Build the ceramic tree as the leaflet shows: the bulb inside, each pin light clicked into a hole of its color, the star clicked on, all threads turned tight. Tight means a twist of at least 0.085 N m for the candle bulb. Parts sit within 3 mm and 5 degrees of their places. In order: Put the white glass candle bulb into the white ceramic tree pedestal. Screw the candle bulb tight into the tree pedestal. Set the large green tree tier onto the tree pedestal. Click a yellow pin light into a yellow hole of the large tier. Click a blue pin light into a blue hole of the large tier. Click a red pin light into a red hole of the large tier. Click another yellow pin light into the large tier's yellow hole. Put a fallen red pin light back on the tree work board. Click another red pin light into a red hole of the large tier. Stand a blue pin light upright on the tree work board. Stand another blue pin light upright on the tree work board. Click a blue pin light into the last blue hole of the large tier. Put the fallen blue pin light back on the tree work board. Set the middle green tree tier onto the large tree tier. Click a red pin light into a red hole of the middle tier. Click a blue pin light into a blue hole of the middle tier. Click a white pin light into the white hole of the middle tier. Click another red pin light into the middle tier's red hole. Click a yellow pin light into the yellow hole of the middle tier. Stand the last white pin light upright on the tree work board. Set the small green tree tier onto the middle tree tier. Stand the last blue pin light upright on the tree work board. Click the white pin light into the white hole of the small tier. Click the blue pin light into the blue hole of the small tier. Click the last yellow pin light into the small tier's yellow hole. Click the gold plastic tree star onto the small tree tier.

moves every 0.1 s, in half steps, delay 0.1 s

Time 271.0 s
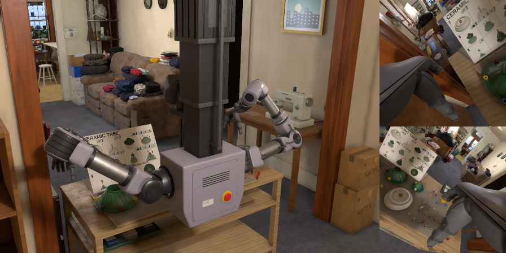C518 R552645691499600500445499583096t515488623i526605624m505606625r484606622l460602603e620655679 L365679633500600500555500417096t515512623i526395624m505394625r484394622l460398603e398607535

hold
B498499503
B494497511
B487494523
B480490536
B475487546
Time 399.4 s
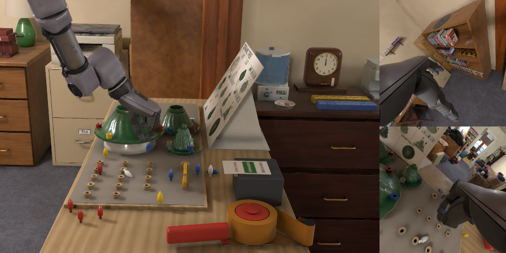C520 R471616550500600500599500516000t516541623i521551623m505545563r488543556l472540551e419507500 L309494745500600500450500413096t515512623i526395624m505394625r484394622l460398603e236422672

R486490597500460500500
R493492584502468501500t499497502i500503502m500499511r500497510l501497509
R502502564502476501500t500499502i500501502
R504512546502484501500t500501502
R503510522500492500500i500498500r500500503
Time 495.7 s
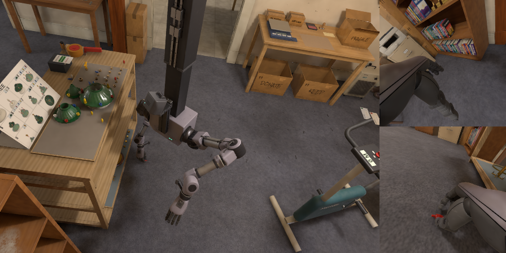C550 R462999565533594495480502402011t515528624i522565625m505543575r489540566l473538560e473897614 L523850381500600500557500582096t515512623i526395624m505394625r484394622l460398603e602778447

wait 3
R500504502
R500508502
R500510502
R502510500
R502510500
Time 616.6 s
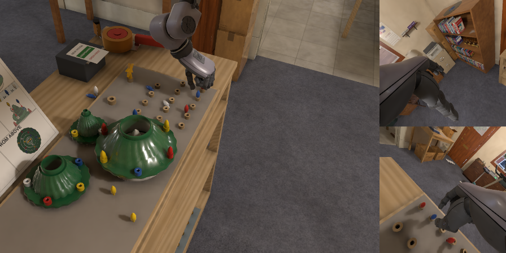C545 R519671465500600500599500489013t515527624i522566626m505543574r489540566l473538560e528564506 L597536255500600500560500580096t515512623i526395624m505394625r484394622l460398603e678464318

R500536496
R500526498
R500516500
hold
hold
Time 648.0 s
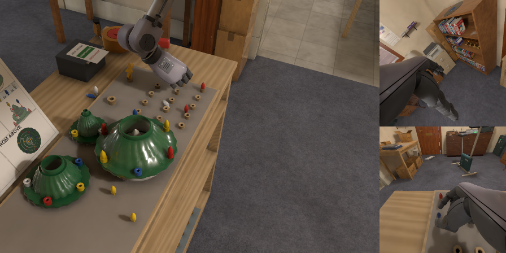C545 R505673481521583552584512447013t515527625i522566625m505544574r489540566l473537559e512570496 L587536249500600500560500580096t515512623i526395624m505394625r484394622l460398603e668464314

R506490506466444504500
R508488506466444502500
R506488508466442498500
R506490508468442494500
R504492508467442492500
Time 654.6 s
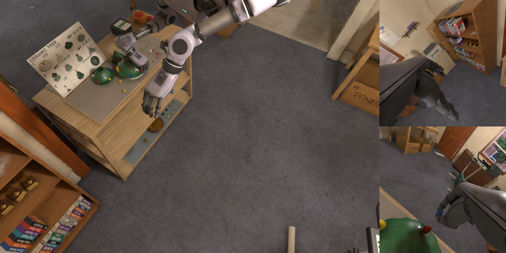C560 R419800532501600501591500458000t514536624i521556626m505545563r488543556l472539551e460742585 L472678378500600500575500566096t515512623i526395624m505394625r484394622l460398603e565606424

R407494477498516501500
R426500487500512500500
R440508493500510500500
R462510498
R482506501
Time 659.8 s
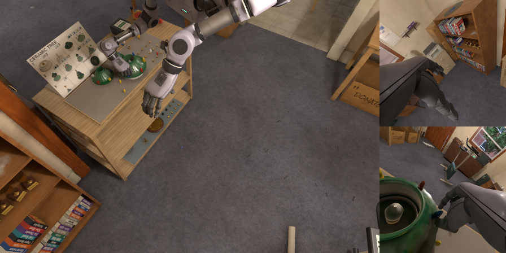C560 R394807527500600500583500445012t515527624i522565625m505543571r489540563l473538557e437741580 L472678378500600500575500566096t515512623i526395624m505394625r484394622l460398603e565606424

R501464498
R500446500l500500501
R498440501
R498452501
R500476500
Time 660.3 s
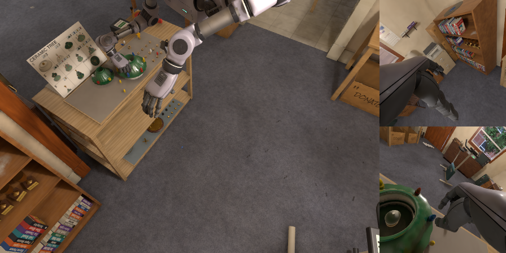C560 R393795527500600500583500445011t515528624i522564625m505544574r489540566l473538559e435740584 L472678378500600500575500566096t515512623i526395624m505394625r484394622l460398603e565606424

hold
hold
hold
B499502501
B496509504
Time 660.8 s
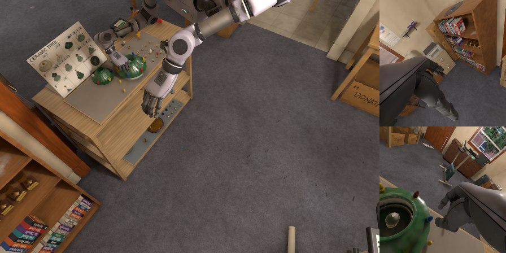C560 R393794527500600500583500445011t515528624i522564625m505544574r489540566l473538559e435740584 L472678378500600500575500567096t515512623i526395624m505394625r484394622l460398603e565606424

B492519509
B488530513
B485539518
B481548521
B478554525
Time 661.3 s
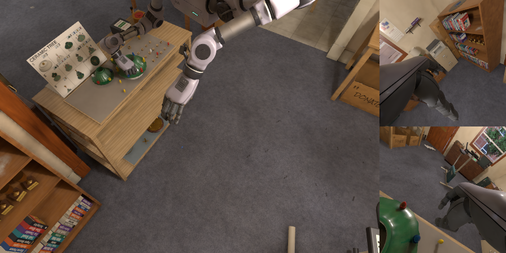C560 R407794516500600500586500448011t515528624i522564625m505544574r489540566l473538559e444740577 L492678370500600500572500570096t515512623i526395624m505394625r484394622l460398603e579606422

B476558527
B475563529
B474564529
B473565529
B474563529
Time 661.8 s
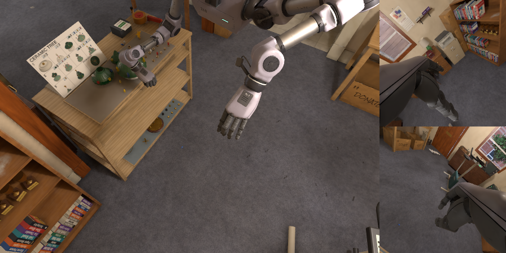C560 R440794492500600500590500457011t515528624i522564625m505544574r489540566l473538559e470740557 L540677356500600500564500577096t515512623i526395624m505394625r484394622l460398603e620606416

B475560527
B478555525
B480549523
B484540519
B487532515
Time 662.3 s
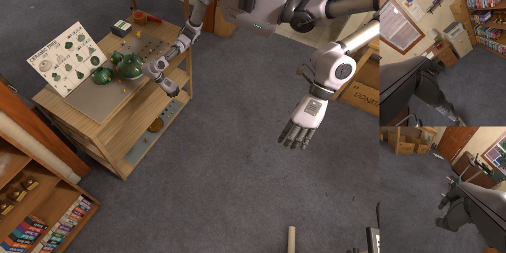C560 R475794473500600501594500466011t515528624i522564625m505544574r489540566l473538559e501740538 L587677347500600500557500582096t515512623i526395624m505394625r484394622l460398603e665606415

B491523510
B495512505
hold
hold
hold
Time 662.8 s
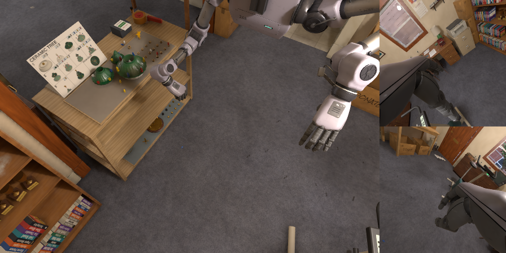C560 R482794470500600501595500468011t515528624i522564625m505544574r489540566l473538559e507740536 L596678346500600500555500584096t515512623i526395624m505394625r484394622l460398603e674606415

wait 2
Rt500499500i500502501
Rt500491502i501512503
Rt499476502i502526502
Rt500466500i503534499
Rt500469497i503529497
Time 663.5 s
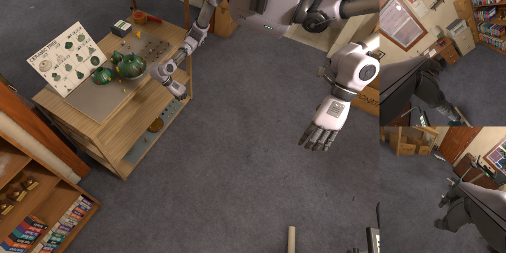C560 R482794470500600500595500468026t515519626i523576628m505544574r489540566l473538559e507740536 L596678346500600500555500584096t515512623i526395624m505394625r484394622l460398603e674606415

Rt501480496
hold
Rt500497499
hold
hold
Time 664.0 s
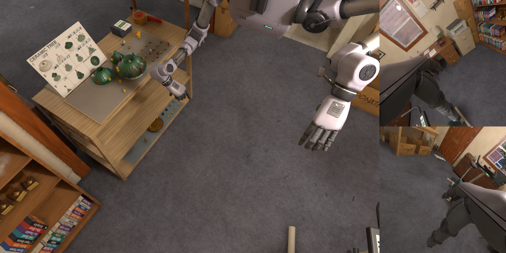C560 R482794470500600500595500468071t515488623i526603625m505544574r489540566l473538559e507740536 L596678346500600500555500584096t515512623i526395624m505394625r484394622l460398603e674606415

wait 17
R497510511502522499500t500506501i500498500
R495522520504544499500t500510502i500495501
R493528529506556498500t500512501i499492500
R494526524503562497500t500512499i499493499
R494526524503564497500t500511494
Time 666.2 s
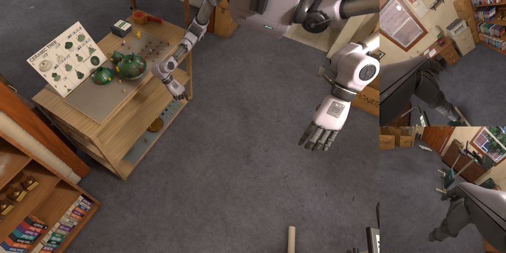C560 R481799474502600504578501437053t515501624i525593627m505544574r489540566l473538559e507737548 L596677346500600500555500584096t515512623i526395624m505394625r484394622l460398603e674606415

R493526527503566497500t500510489i500495497
R494524522503564495500t500510486i499493493
R492524525503562495500t500510489i499490489
R494524524501562496500t500510494i499490486
R495524526501564496500t500511498i499490491
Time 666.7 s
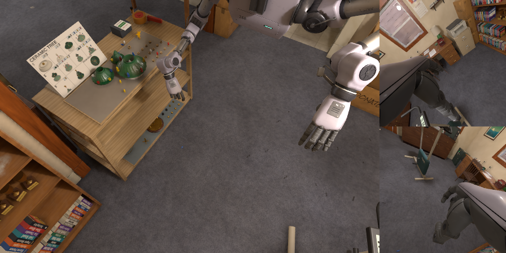C560 R479805480509599504530501405029t515518609i524580615m505544574r489540566l473538559e511732562 L596678346500600500555500584096t515512623i526395624m505394625r484394622l460398603e674606415

R495524526501564496500t500507499i499491495
R494526524501564496500t500505500i499490499
R494526524499562496500i499494500
R494526524499564496500t500501500i500495500
R495524526499564496500i500496500
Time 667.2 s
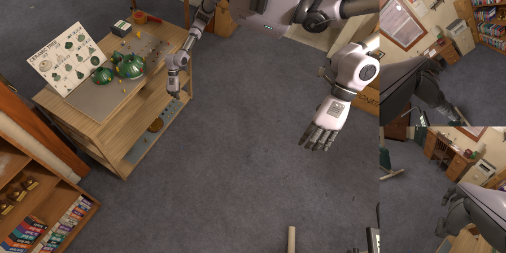C560 R478811486515599498480501402016t515525609i523568610m505544574r489540566l473538559e519731569 L596678346500600500555500584096t515512623i526395624m505394625r484394622l460398603e674606415

R497524526499564496500
R497524526497564497500t500502500
R498526523497564497500t500499500i500499500
R498528525497564497500t500502499i500496498m500500499r500500499l500500499
R497528526495564497500t500501500i500500499m500499500r500499500l500500501
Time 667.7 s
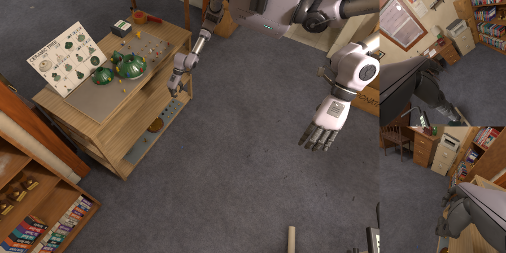C560 R476818493515598486426502433013t516526608i522564610m505544574r489540566l473538559e535732568 L596678346500600500555500584096t515512623i526395624m505394625r484394622l460398603e674606415

R498528530495566497500t500502499i500498499r500499500l500499500
R499528527496564499500t500501500i500502501m500500501r500500501l500500501
R500528525494564500500t500501500
R500526523494564500500
R498526523494564500500
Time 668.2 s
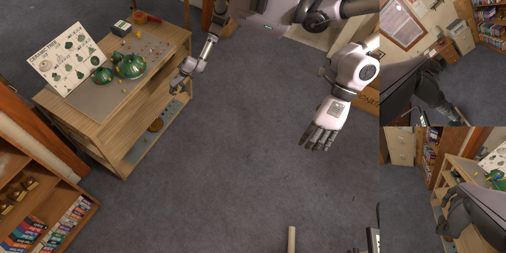C560 R476825499506597475401502484011t516528608i522564609m505544575r489540566l473538560e543733565 L596678346500600500555500584096t515512623i526395624m505394625r484394622l460398603e674606415

R496526524494564500500
R496526524492564502500
R498524523492564502500
R498524523494564502500
R495522522494562502500
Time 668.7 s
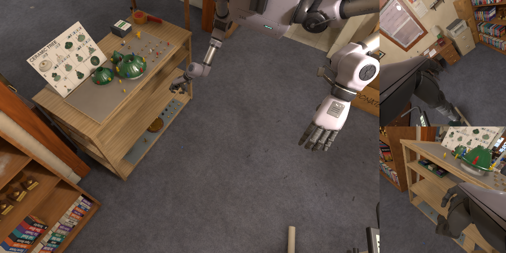C560 R474831506489595470409502540011t516528608i522564610m505544575r489540567l473538560e546736557 L596678346500600500555500584096t515512623i526395624m505394625r484394622l460398603e674606415

R495524522497556503500
R499524521497548503500
R500516515499530502500
hold
R500502500
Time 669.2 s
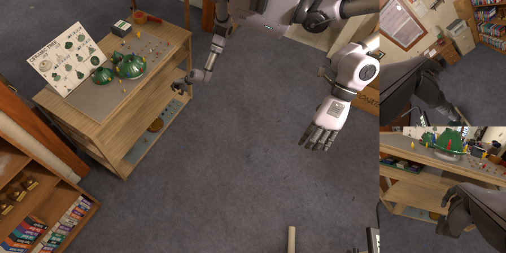C560 R473835510478594473427502568011t516528608i522564610m505544575r489540567l473538560e545739550 L596678346500600500555500584096t515512623i526395624m505394625r484394622l460398603e674606415

hold
hold
R500502500 L500504500
R500508500e501510502 L500510500e500510500
R500516500e501518502 L500516500e500518500
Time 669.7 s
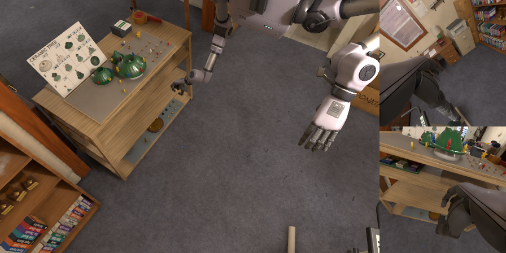C560 R473836510478594474427502568011t516528608i522564610m505544575r489540567l473538560e545740550 L596678346500600500555500584096t515512623i526395624m505394625r484394622l460398603e674606415

R501524502e501526502 L500522500e499524502
R500530500e501530502 L500528500e500528500
R500536500e500538500 L500538500e500536500
R500542500e500542500 L500544500e502544499
R500548500e498544499 L500548500e503548497
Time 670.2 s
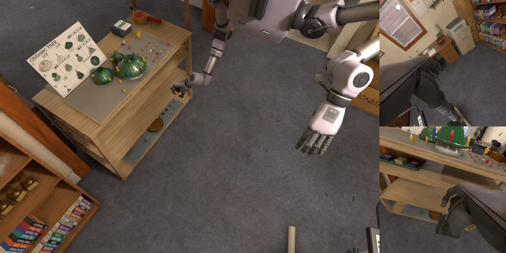C560 R473845510478594474427502568011t516528608i522564610m505544575r489540567l473538560e545748550 L596687346500600500555500584096t515512623i526395624m505394625r484394622l460398603e674615415

R500554500e494546493 L500554500e505554495
R500550500e497544495 L500550500e505550495
R500546500e499542498 L500544500e502544499
R500540500e501542502 L500540500e501540502
R500540500e501542502 L500540500e499542502
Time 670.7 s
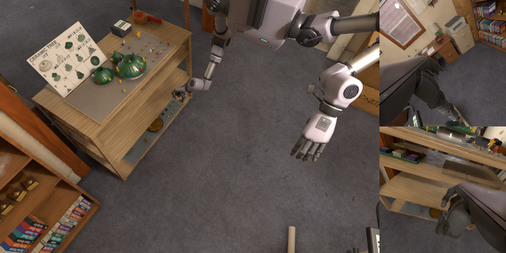C560 R473858510478594474427502568011t516528608i522564610m505544575r489540567l473538560e544760549 L597699346500600500555500584096t515512623i526395624m505394625r484394622l460398603e674627414

R500542500e501542502 L500542500e500542500
R500544500e500544500 L500544500e500544500
R500544500e500544500 L500544500e500544500
R500544500e501544502 L500544500e500544500
R500544500e500544500 L500544500e500544500
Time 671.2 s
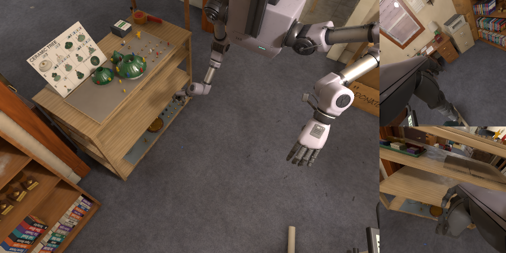C560 R473869510478594474427502568011t516528608i522564610m505544575r489540567l473538560e544771549 L597711346500600500555500584096t515512623i526395624m505394625r484394622l460398603e674639414

R500542500e500542500 L500542500e500542500
R500540500e500540500 L500540500e500540500
R500540500e500540500 L500540500e500540500
R500542500e500542500 L500542500e500542500
R500540500e501542502 L500540500e500540500
